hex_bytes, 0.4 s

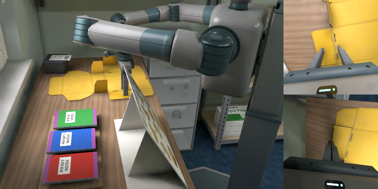R -129 658 1554, -7 95 31, 19 32 -93, 2. L -67 695 1246, 0 100 -1, -20 1 98, 57. Base. Camera 1492, 1 50 87, 100 -3 0

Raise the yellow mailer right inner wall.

7F9A1B83F5008017EC97A8007FE8048008008008FB8027FF7FD
